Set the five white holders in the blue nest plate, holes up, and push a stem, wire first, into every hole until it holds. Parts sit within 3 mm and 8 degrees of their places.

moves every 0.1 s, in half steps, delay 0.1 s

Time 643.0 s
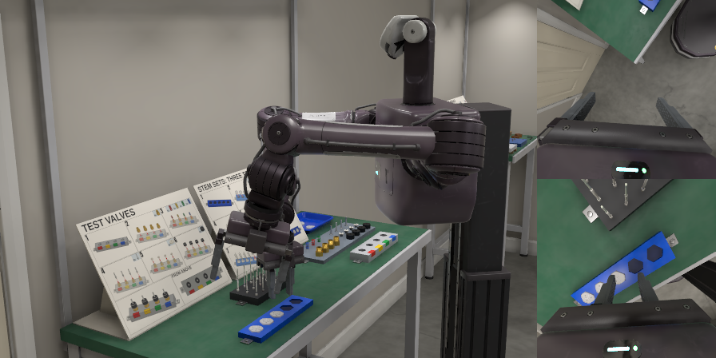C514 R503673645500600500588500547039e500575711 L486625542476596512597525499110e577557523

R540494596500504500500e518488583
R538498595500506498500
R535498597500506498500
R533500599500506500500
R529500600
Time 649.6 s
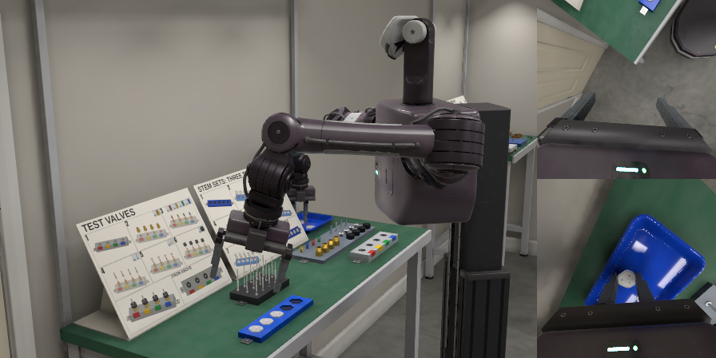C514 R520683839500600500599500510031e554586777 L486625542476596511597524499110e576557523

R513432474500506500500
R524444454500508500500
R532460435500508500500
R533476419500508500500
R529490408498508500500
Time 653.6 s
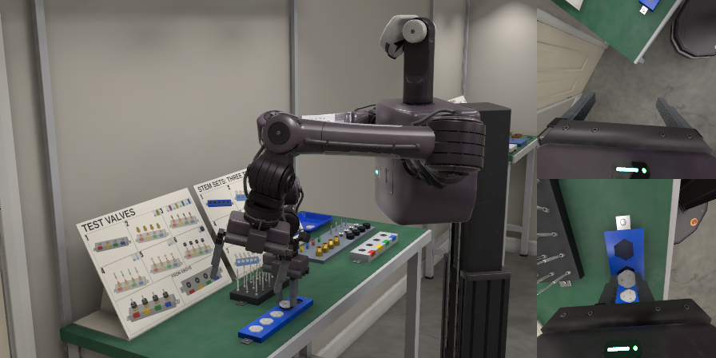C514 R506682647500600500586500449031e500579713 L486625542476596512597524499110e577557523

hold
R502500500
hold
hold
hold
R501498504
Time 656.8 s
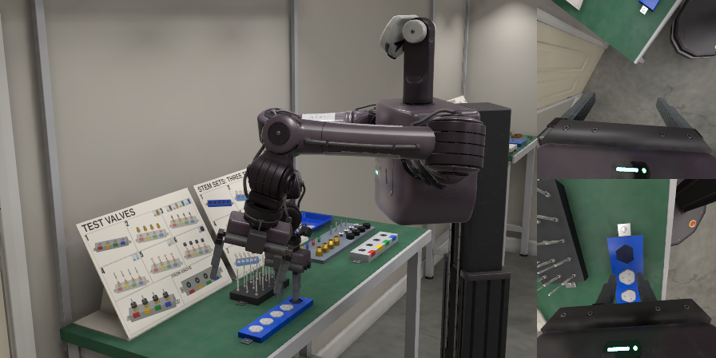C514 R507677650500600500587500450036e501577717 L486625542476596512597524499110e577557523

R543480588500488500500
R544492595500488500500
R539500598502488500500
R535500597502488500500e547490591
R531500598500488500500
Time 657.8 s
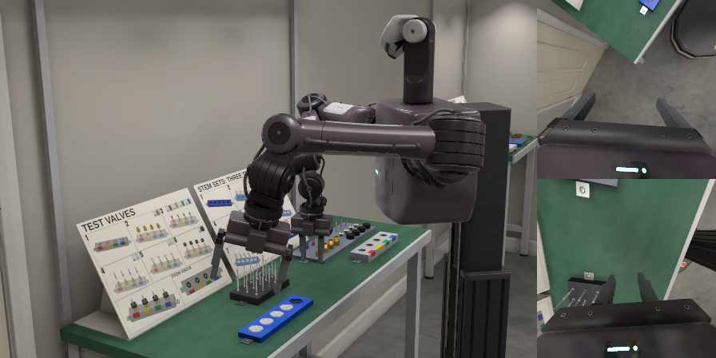C514 R525672701500600500596500471039e535573769 L486625542476596512597524499110e577557522

R514500601500488500500
R516500601500488500500e651534529
R516500603502488500500e631510510
R514500605502488500500e607488497
R512500602502488500500e587474493
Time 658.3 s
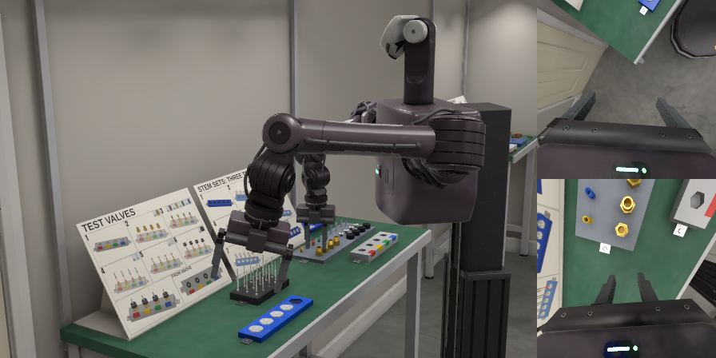C514 R529672730500600500599500483039e578581781 L486625542476596512597525499110e576557523

R512500602502488500500e572468488 Le495494503
R514498603500488500500
R514498603500488500500
R510498600502488502500
R510500600502486500500
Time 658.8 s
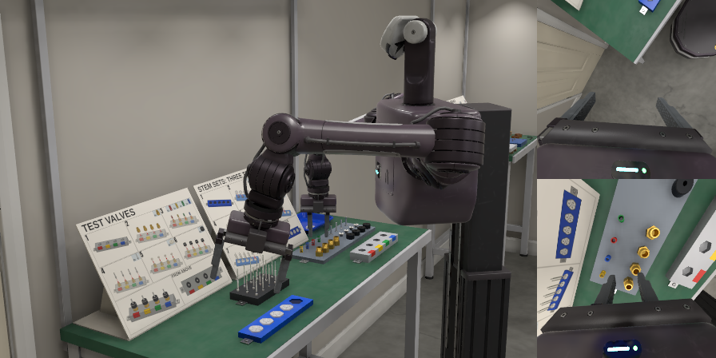C514 R533672759500600500600500494039e598574777 L486625542476596512597524499110e576556523

R506500601500486500500e511500496
R502500602500488500500
R500498602502488500500
R498498602502488500500
R494500601500488500500
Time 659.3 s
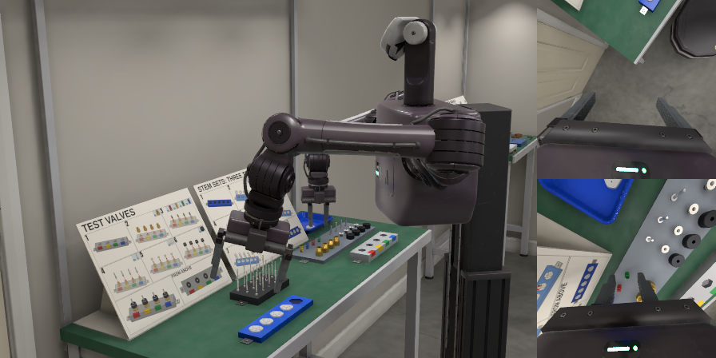C514 R534672787500600500600500507039e600572776 L486625542476596512597524499110e576557523

R492500600500488500500e461506512
R488498600502488500500e453510513
R486498599502488500500e442506513
R490506592502488500500e441510510
R490518578502488500500
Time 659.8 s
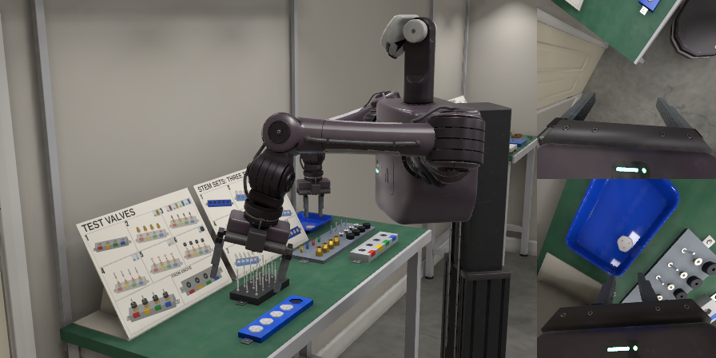C514 R531672813500600500598500517039e588573779 L486625542476596511597525499110e576556523

R493524554502488500500
R499526526502488500500
R502520509502492500500
R502508500
hold
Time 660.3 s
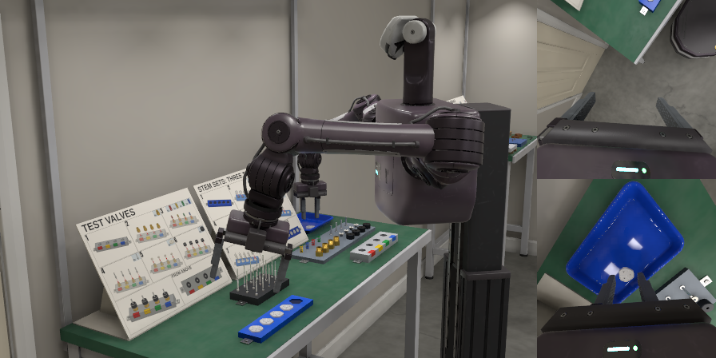C514 R529678829500600500596500529039e576576781 L486625542476596511597524499110e576557523

hold
hold
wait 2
R503498495
hold
hold
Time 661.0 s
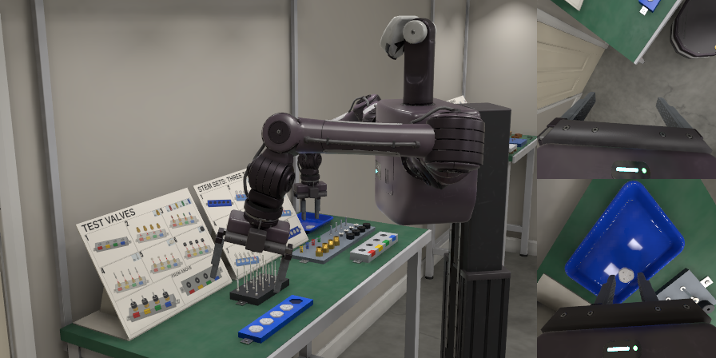C514 R529679828500600500596500529039e577576781 L486625542476596511597524499110e576556523

hold
R500510498
R500524498
R502528498
R500526500500502500500
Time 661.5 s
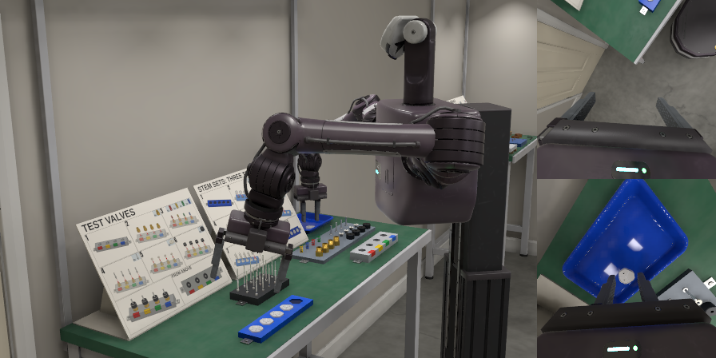C514 R529681828500600500596500529039e575576781 L486625542476596512597524499110e576557523

R502518500
R502510498
hold
hold
R502498498500500500461
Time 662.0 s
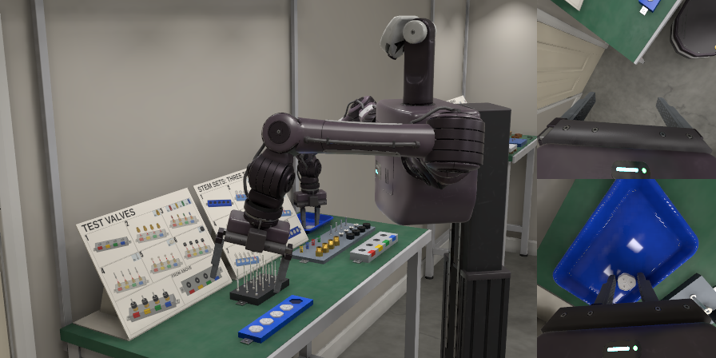C514 R529686828500600500596500528039e573578781 L486625542476596512597524499110e576557523

hold
hold
hold
hold
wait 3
R502478498
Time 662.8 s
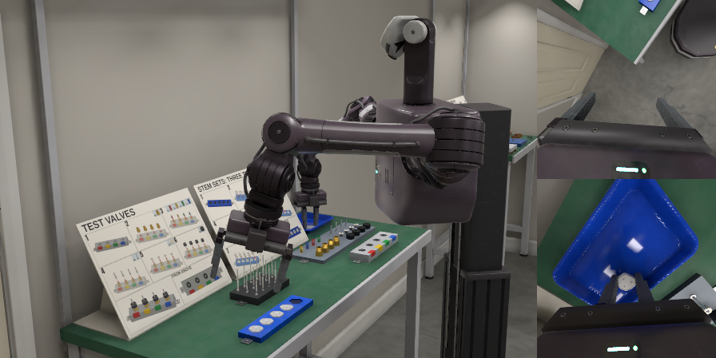C514 R529686828500600500596500528030e573578781 L486625542476596512597524499110e576557523

R503456495
R507444477500498502500
R513442458
R520454433500498500500e565484493
R524472413498496500500e567488489
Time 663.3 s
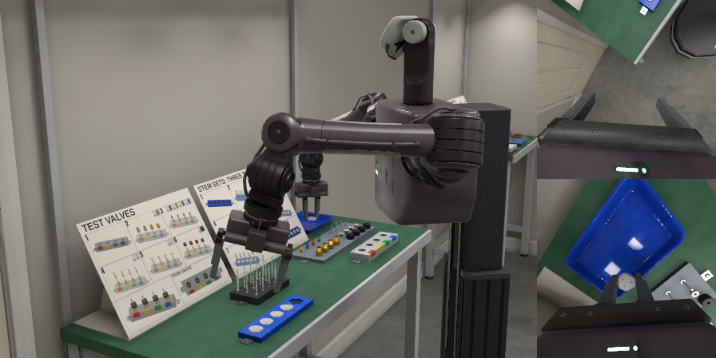C514 R530675824499600501596500529030e582574780 L486625542476596511597524499110e576557523

R524486403498496500500e566496487
R523496398e554494486
R516500399500496500500e539494488
R512500400e529496489
R506498397498496500500e522500492
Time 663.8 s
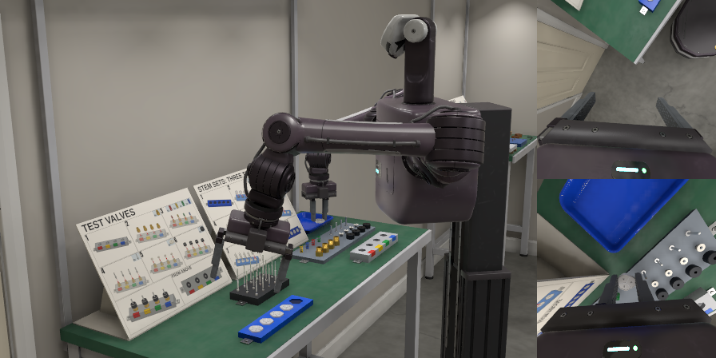C514 R535672797500600501595500532030e599571776 L486625542476596511597524499110e576556523

R503498396e511502496
R500498400498498500500e500502500
R496500399500496500500e491506504
R494500399500496500500
R492500400498496500500
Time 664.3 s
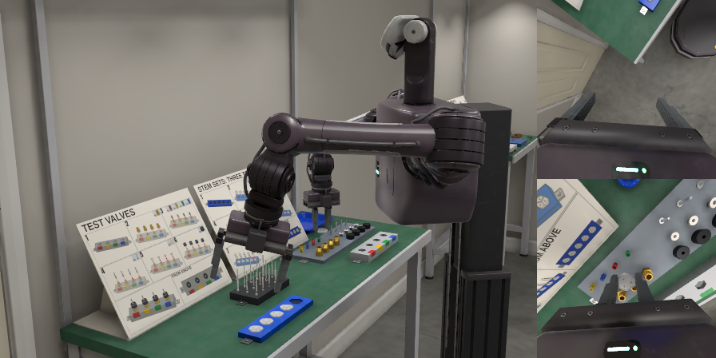C514 R535672769500600501594500535030e602572775 L486625542476596512597524499110e576556523

R492500400
R494500399500498500500
R494498399500496500500e431520517
R492498400
R491500402500496500500
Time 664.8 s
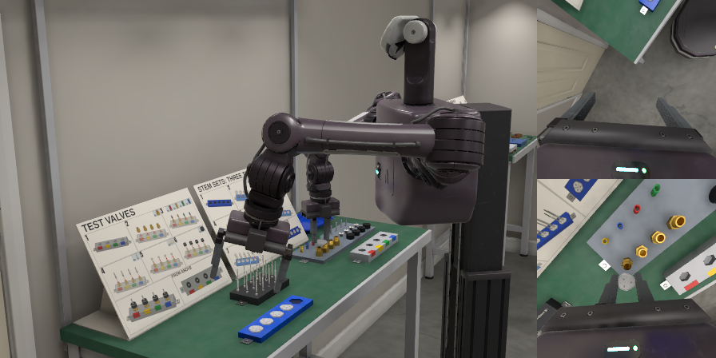C514 R533672741500600501592500538030e589575779 L486625542476596512597525499110e576556523

R492500400
R490500400498496500500
R488500400
R485498401500496500500
R481498400e354520436
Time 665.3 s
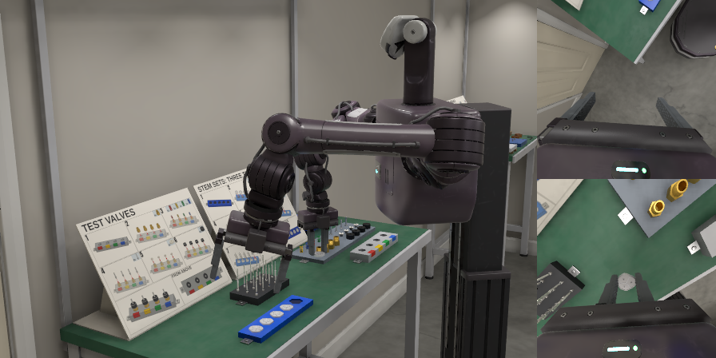C514 R529672713500600500591500541030e555581778 L486625542476596512597524499110e576556523

R479500400498498500500e362500415
R475500401498496502500e376482406
R472498405e391462394
R470498406500496500500e405456387
R466500407e426474389
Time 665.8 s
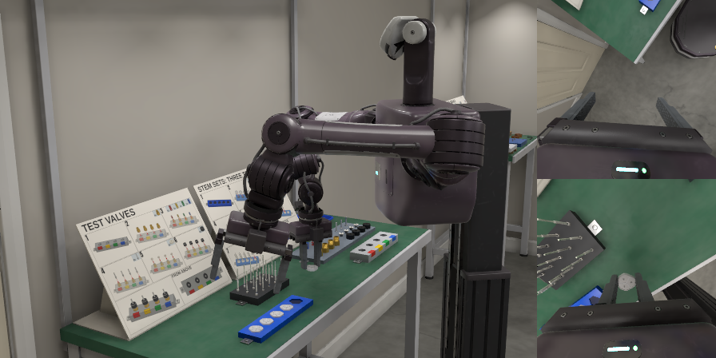C514 R523672688500600500590500544030e518579754 L486625542476596512597524499110e577557523

R465504409498496500500e448496404
R470516418
R475528434498496502500
R484536458
R494536480500496500500
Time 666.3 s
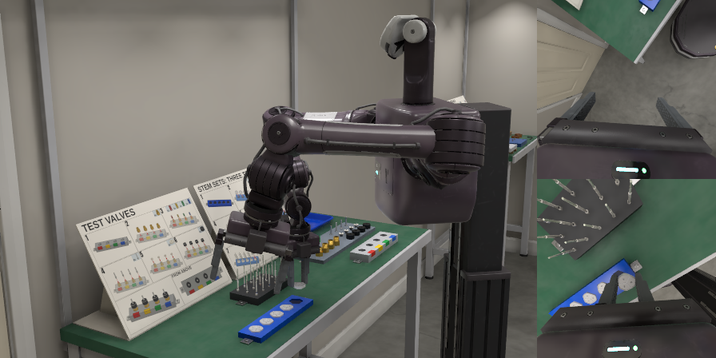C514 R513676661500600500588500547030e504579729 L486626542476596512597524499110e577556523

R499528496500498500500
R500516502
R502506502
R502502502
hold
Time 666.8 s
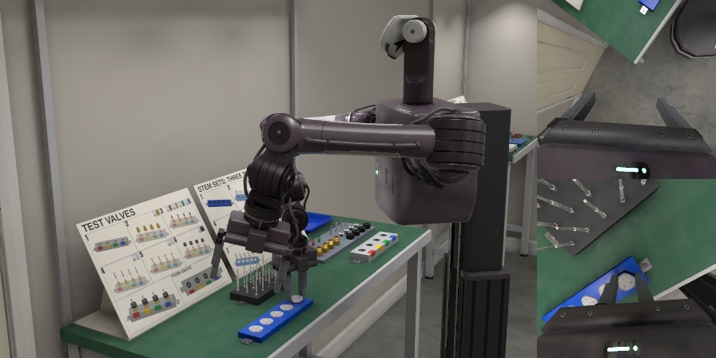C514 R512682658500600500587500548030e503583725 L486625542476596512597525499110e577556523

hold
hold
hold
R501498504
hold
hold
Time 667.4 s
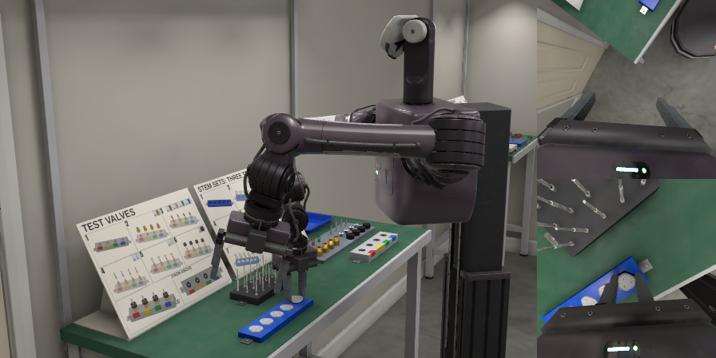C514 R512682659500600500588500548030e503583725 L486625542476596512597524499110e577556523

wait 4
R501502504
R501504504500502500500
R501504504
R502504502
R502504502
